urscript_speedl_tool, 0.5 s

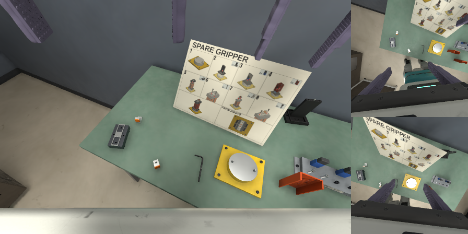R 233 173 280, 0 100 0, 97 0 -26, 99. L -67 63 155, 0 100 0, 100 0 0, 128. Base. Head 0 54. Camera 1355, 0 81 58, 100 0 0

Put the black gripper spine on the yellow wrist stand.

speedl(in_tool([0.128, 0.180, 0.079, 0.00, 0.00, 0.96]), a=5) # right
rq_move(112) # right
speedl(in_tool([0.000, 0.000, 0.000, 0.00, 0.00, 0.00]), a=5) # left
rq_move(0) # left
set_base([0.000, 0.000, 0.000])
set_head([0.00, 0.00])
